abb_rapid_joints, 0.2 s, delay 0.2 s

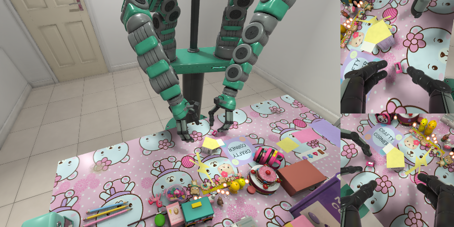R joints -35 10 36 19 143 -16 -150, 688 -95 99, 21 42 -88, 90 -45 0, 82, tips 0 -50 146, 12 49 146, -12 49 147. L joints -17 11 18 31 29 -3 -11, 625 22 45, 43 -34 -84, -82 -53 -20, 39, tips 0 28 145, 12 -28 146, -12 -28 146. Camera 1122 -172 604, -73 -2 -68, 3 100 -5
T_ROB_R: MoveAbsJ [-34.9,10.3,35.9,18.6,142.9,-15.9,-150.4], vmax, fine, tool0;
T_ROB_R: g_MoveTo 81.7;
T_ROB_R: Set_thumb [0.0,-50.1,145.7];
T_ROB_R: Set_index [11.5,48.8,146.5];
T_ROB_R: Set_middle [-11.5,48.6,146.6];
T_ROB_L: MoveAbsJ [-17.3,11.4,17.8,31.3,29.3,-3.1,-10.6], vmax, fine, tool0;
T_ROB_L: g_MoveTo 38.5;
T_ROB_L: Set_thumb [0.0,27.9,145.2];
T_ROB_L: Set_index [11.5,-27.8,146.4];
T_ROB_L: Set_middle [-11.5,-27.8,146.4];

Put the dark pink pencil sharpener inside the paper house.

T_ROB_R: MoveAbsJ [-35.0,10.3,35.9,18.5,142.9,-16.0,-150.5], vmax, fine, tool0;
T_ROB_R: g_MoveTo 82.3;
T_ROB_R: Set_thumb [0.0,-50.3,145.7];
T_ROB_R: Set_index [11.5,49.2,146.4];
T_ROB_R: Set_middle [-11.5,49.0,146.6];
T_ROB_L: MoveAbsJ [-19.1,12.6,20.1,30.8,26.6,-3.7,-12.0], vmax, fine, tool0;
T_ROB_L: g_MoveTo 25.6;
T_ROB_L: Set_thumb [0.0,21.8,145.8];
T_ROB_L: Set_index [11.5,-20.5,146.3];
T_ROB_L: Set_middle [-11.5,-20.5,146.3];
